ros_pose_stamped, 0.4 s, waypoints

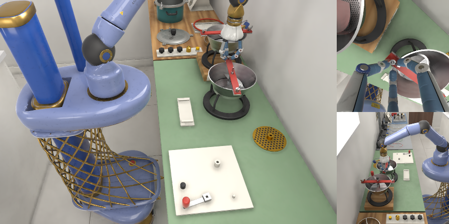R 582 144 193, 0 0 -100, 6 -100 0, 21, tips 0 -17 146, 19 9 148, -15 9 146. Base. Camera 234 -757 755, 6 71 -70, 100 -9 -1
pose: {position: {x: 0.5822, y: 0.1436, z: 0.1930}, orientation: {x: -1.000, y: -0.031, z: -0.003, w: 0.002}}
gripper: {position: 0.0213}
thumb: {thumb_x: 0.0000, thumb_y: -0.0169, thumb_z: 0.1459}
index: {index_x: 0.0192, index_y: 0.0092, index_z: 0.1475}
middle: {middle_x: -0.0151, middle_y: 0.0092, middle_z: 0.1462}
base: {forward: 0.0000, left: 0.0000, turn_left: 0.000}

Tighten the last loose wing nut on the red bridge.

pose: {position: {x: 0.5825, y: 0.1474, z: 0.1927}, orientation: {x: -0.992, y: 0.126, z: -0.002, w: 0.001}}
gripper: {position: 0.0074}
thumb: {thumb_x: 0.0000, thumb_y: -0.0182, thumb_z: 0.1466}
index: {index_x: 0.0100, index_y: 0.0090, index_z: 0.1448}
middle: {middle_x: -0.0158, middle_y: 0.0094, middle_z: 0.1464}
base: {forward: 0.0003, left: 0.0002, turn_left: 0.000}
